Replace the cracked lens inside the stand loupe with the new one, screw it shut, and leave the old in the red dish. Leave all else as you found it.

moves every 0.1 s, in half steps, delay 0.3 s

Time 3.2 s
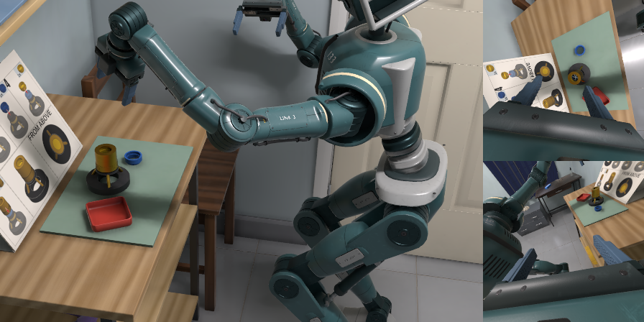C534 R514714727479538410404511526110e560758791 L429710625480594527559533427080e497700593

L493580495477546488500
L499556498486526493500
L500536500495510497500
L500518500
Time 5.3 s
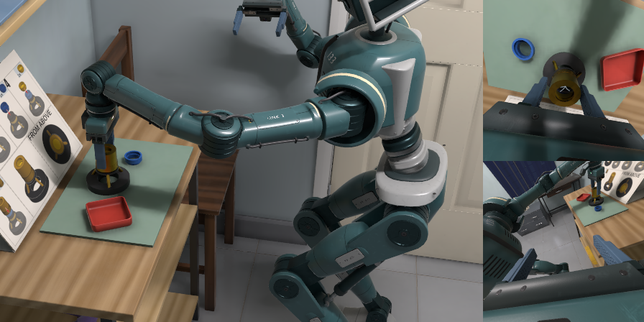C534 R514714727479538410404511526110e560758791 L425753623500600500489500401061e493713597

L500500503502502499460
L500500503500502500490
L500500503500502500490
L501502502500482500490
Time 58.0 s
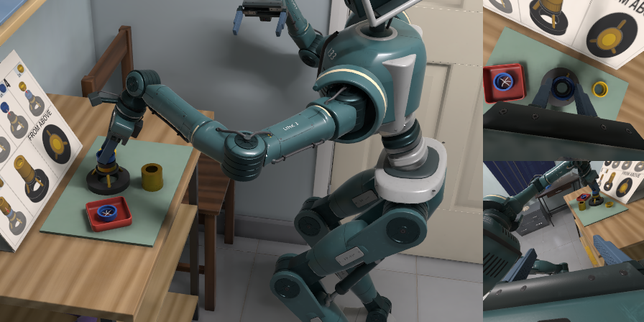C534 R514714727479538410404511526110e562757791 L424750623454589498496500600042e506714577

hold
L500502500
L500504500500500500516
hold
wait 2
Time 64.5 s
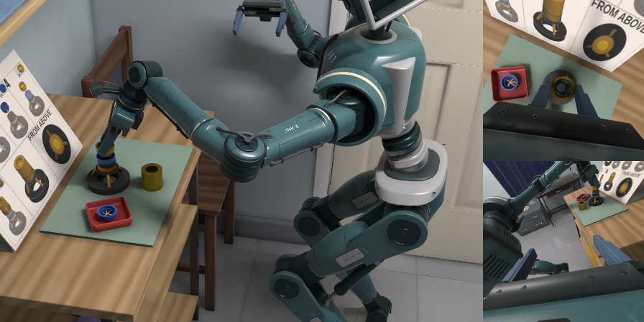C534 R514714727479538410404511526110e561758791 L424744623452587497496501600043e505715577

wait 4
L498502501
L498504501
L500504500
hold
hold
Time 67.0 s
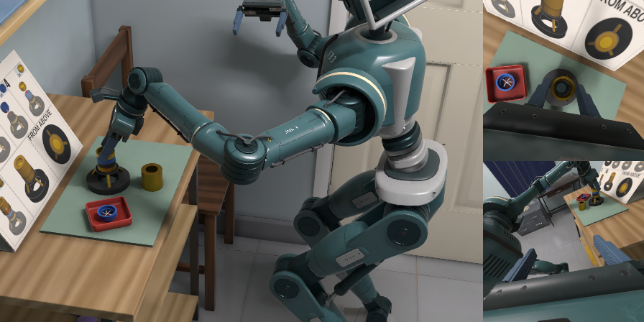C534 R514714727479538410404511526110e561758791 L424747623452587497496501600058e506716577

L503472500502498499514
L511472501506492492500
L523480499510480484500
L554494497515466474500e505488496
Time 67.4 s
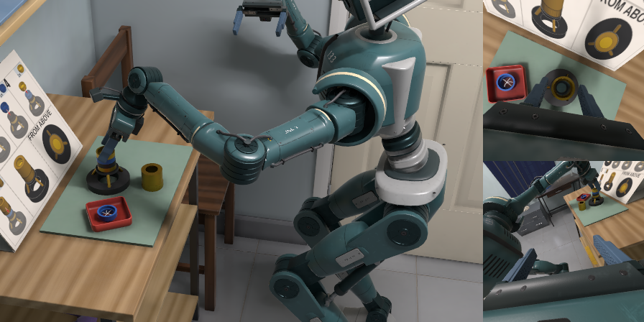C534 R514714727479538410404511526110e561758791 L424745623452587497496500600060e505715577

L586506494520454465500e511488488
L602516491518444459500
L600526493514440455500
L576532495509448461500
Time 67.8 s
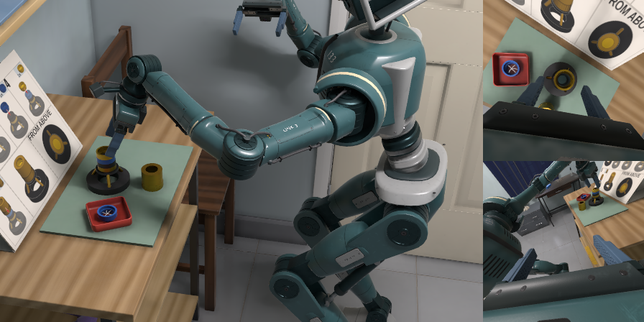C534 R514714727479538410404511526110e561758791 L433742623465594498476493597072e506713577

L547536497505458468500
L523532499502476480500
L506526501
L500514500
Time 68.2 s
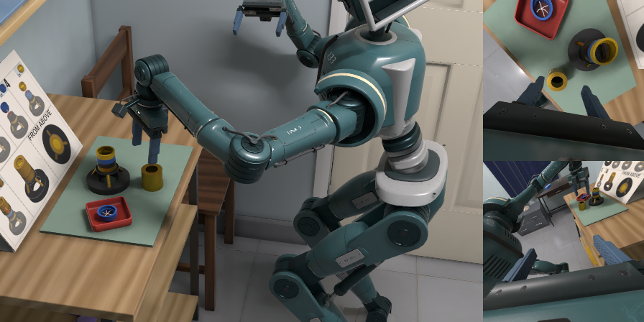C534 R514714727479538410404511526110e560758791 L451748621494600499438497579072e508714575

hold
hold
hold
hold
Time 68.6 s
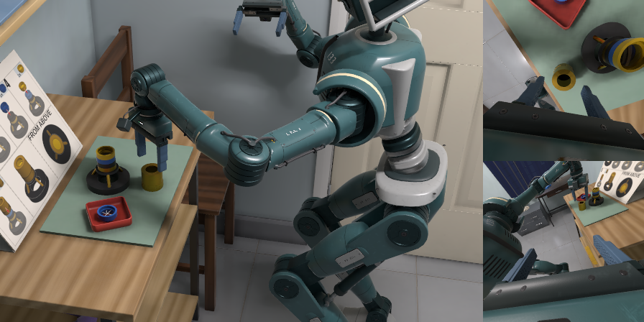C534 R514714727479538410404511526110e560758791 L452752621500600500433500574072e508715575

L500514500
L498530501500500500488
L498542501
L500546500
L500538500
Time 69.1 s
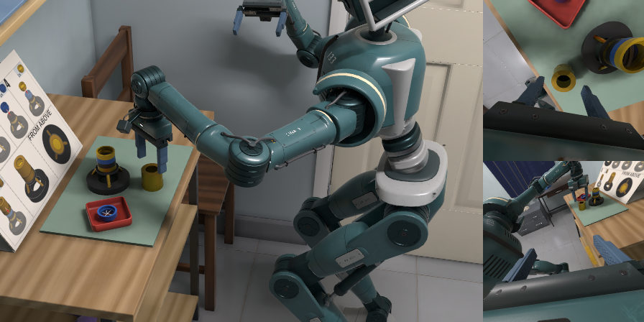C534 R514714727479538410404511526110e560758791 L452755621500600500433500574066e508716575

L500526500
L500514500
hold
hold
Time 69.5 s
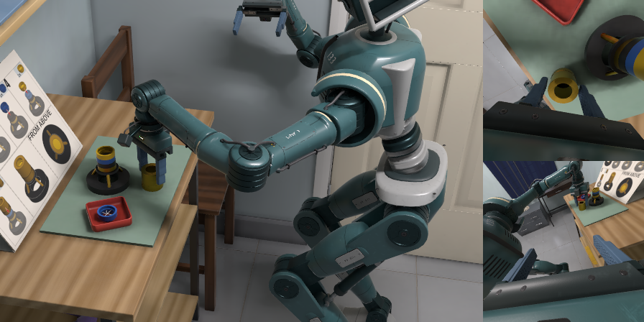C534 R514714727479538410404511526110e560758791 L452763622500600500433500574060e509719574

hold
L500500500500500500460
L500500500500500500460
L500500500500500500460
L500500500500500500460
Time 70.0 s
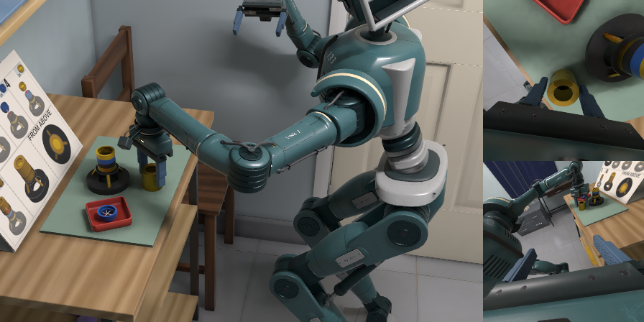C534 R514714727479538410404511526110e560758791 L452764621500600500433500574057e509719574

L500500500500500500490
L500500500500500500490
L500492500500496500490
L500476500500490500500
L500460500500482500500
L500450500500468500500
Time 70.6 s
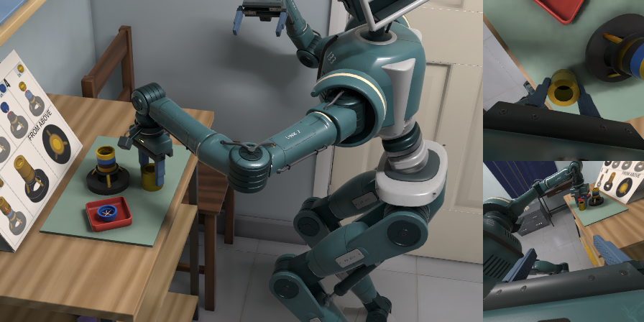C534 R514714727479538410404511526110e560758791 L452763621500600500432500573050e509719574

L500458500500470500500
L500480500500484500500
L500496500
hold
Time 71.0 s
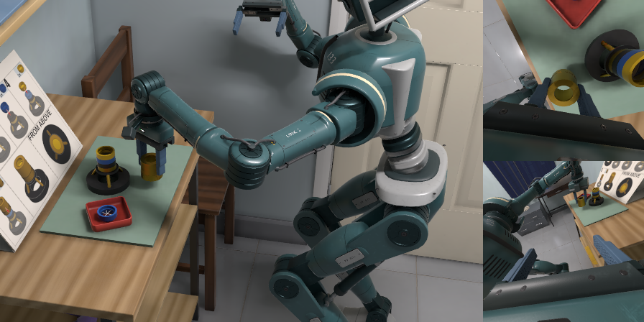C534 R514714727479538410404511526110e560758791 L452754621500600500420500560050e508716575

hold
L498482501500482500500
L496462501500460500500
L483444501501434502500
L468438503500412500500e479464528
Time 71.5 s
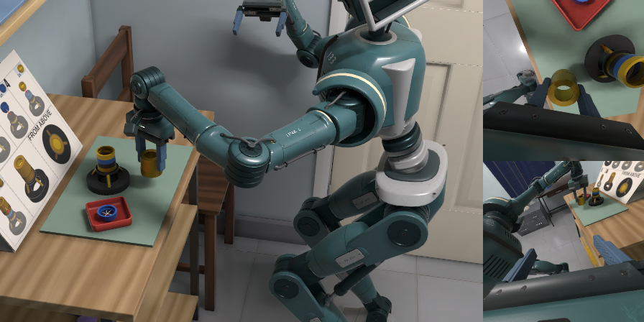C534 R514714727479538410404511526110e560758791 L452754621500600500418500557050e507716575

L451444504500400500500e472454538
L436456504500400500500e467452548
L419466505501406502500e461460563
L411474506500414503500e455468578
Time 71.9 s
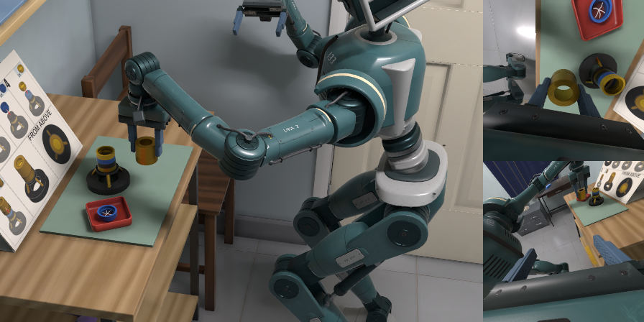C534 R514714727479538410404511526110e560758791 L447742622500600500400500505050e503709581

L427486506498426501500
L450498502498442501500
L472512500501464502500
L490520500501484502500
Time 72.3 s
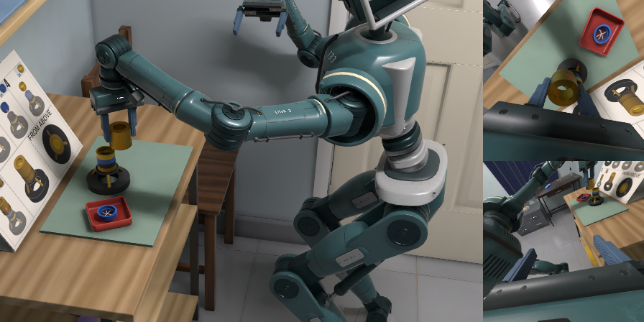C534 R514714727479538410404511526110e561758791 L430735623501600500419501441050e494702596

L498522501500494500500
L500518500
L500512500
hold
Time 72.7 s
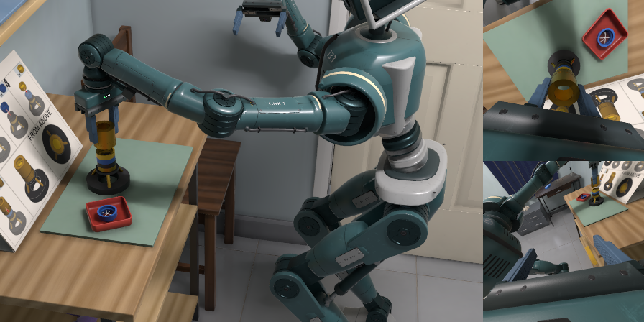C534 R514714727479538410404511526110e561758791 L425738623500600500435500424050e493703599

L500500500
hold
hold
hold
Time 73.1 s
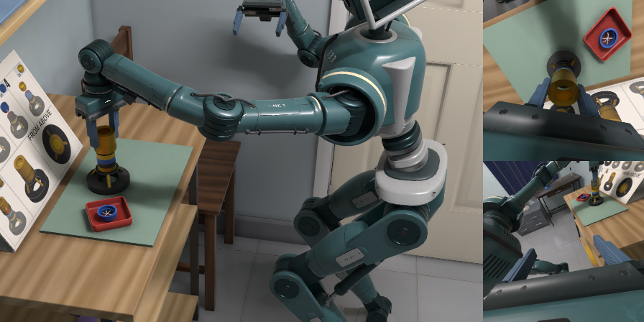C534 R514714727479538410404511526110e561758791 L425740623500600500436500424050e493704599

hold
L500502500
L499506498
hold
L500502500
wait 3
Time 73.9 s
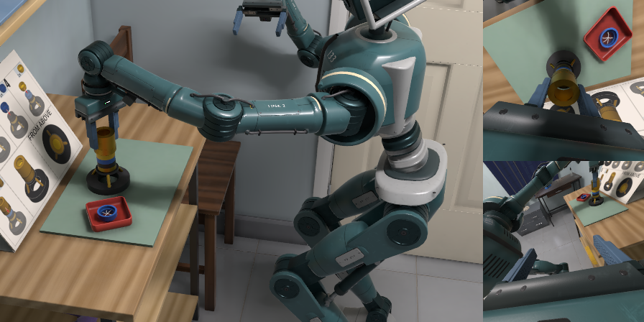C534 R514714727479538410404511526110e561758791 L425741623500600500436500424050e493704599

L500502500
L500504500
L500506500
L500506500
L500506500
L500506500
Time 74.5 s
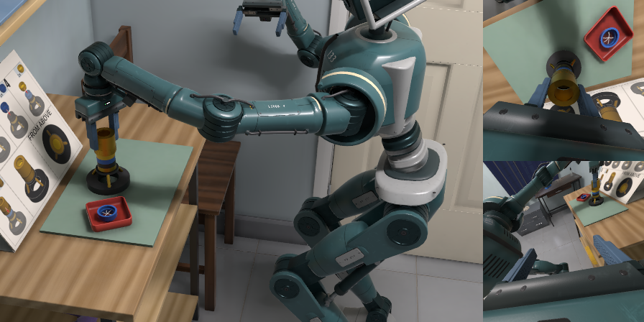C534 R514714727479538410404511526110e561758791 L425742623500600500436500424050e493704599

L500504500
hold
hold
L500506500
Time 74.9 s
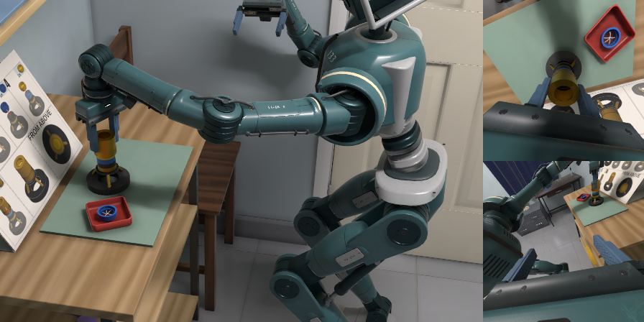C534 R514714727479538410404511526110e561758791 L425743623500600500436500424050e493705598

L500510500
L500510500
L500508500
L500508500
L500512500
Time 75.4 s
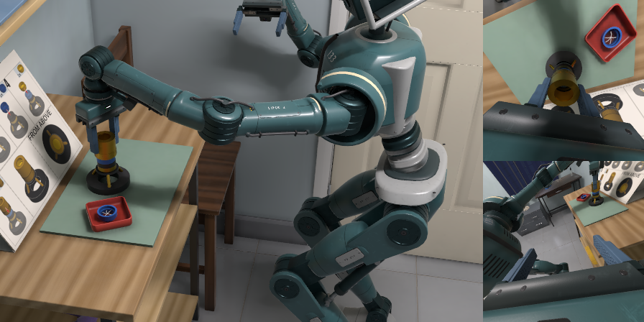C534 R514714727479538410404511526110e561758791 L425744623500600500436500424050e493706598

hold
hold
L500504500
L500498500
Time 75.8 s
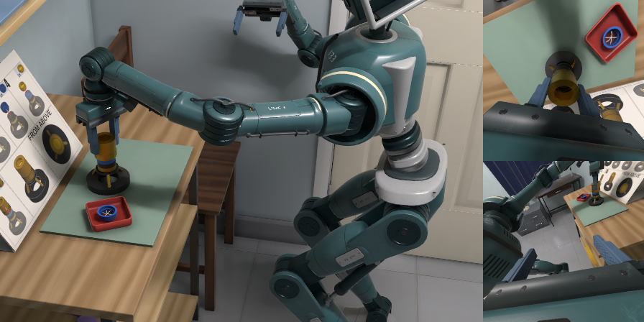C534 R514714727479538410404510526110e561758791 L425744623500600500435500424050e493706598

L500494500
L500492500
hold
hold
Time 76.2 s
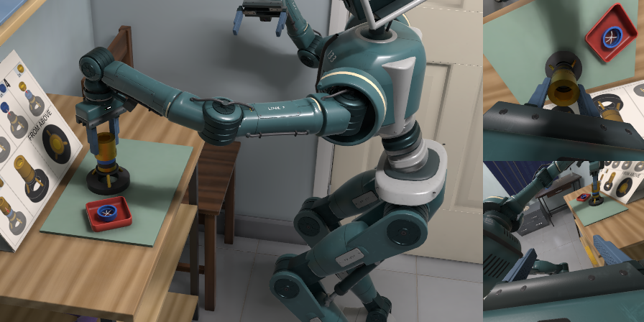C534 R514714727479538410404511526110e561758791 L425744623501600500436500424050e493706598

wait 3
L500502500
L499504498
hold
hold
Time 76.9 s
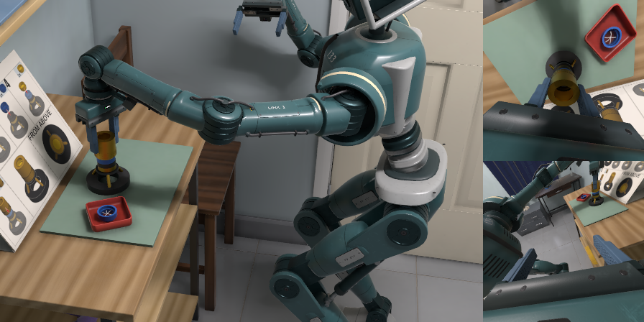C534 R514714727479538410404511526110e561758791 L425744623500600500435500424050e493705598

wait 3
L501500502
L501502502
L502504499
L502506499
L500506500
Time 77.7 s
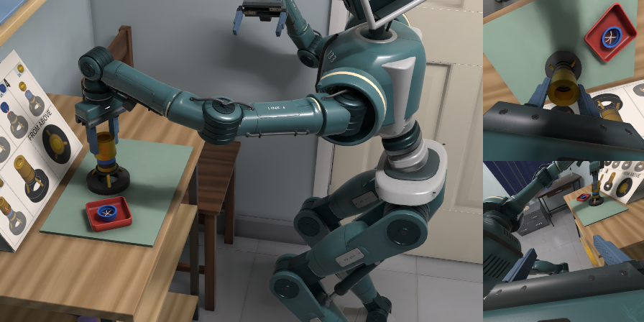C534 R514714727479538410404511526110e561758791 L425744623500600500435500424050e493706598

L498506501
L500504500
L500502500
hold
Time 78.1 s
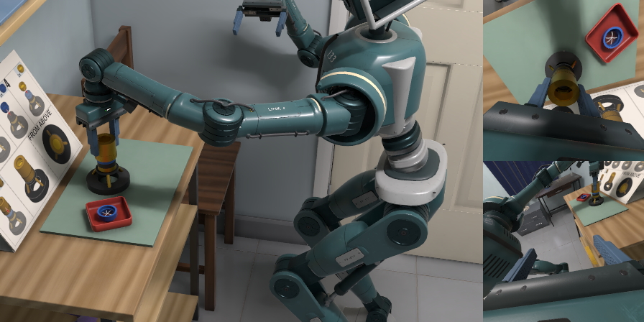C534 R514714727479538410404511526110e561758791 L425745623500600500436500424050e493706598

hold
hold
L500502500
L501506502
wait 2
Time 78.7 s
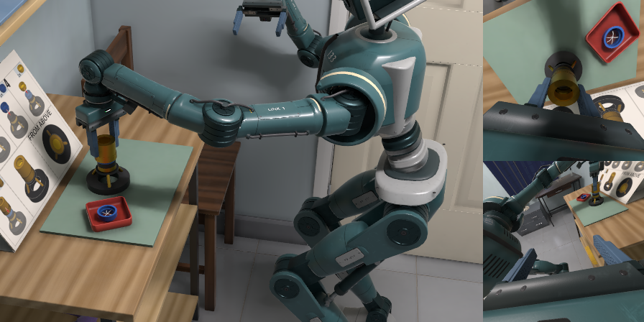C534 R514714727479538410404511526110e561758791 L425746623500600500436500424050e493707597

hold
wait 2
L500504500
L500510500
L500516500
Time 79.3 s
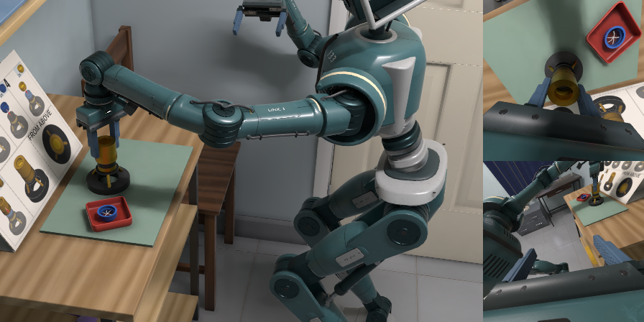C534 R514714727479538410404511526110e561758791 L425747623500600500436500424050e493707597

L500520500
L499524498
L500526497
L502528496
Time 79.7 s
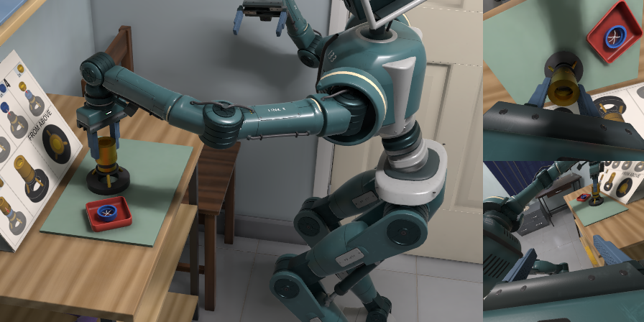C534 R514714727479538410404510526110e561758791 L425748623499600500435499424050e493708597

L503530495
hold
hold
hold
